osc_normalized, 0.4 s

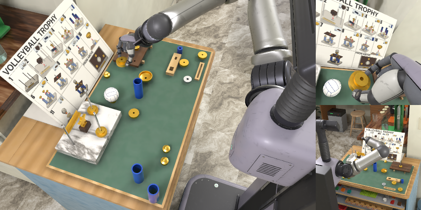R 528 -178 222, 20 31 -93, 84 -55 0, 20, tips 13 16 104, 13 60 105, 5 37 53, -8 36 47. Base. Camera 207 372 866, 19 -53 -83, -94 -33 -1

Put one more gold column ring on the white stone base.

[0.139, 0.407, 0.002, 0.000, -0.008, 0.211, 0.87, 0.000, 0.000, 0.000, 0.000, 0.000, 0.000, 0.000, 0.000, 0.000, 0.000, 0.000, 0.000, 0.000, 0.000, 0.000]
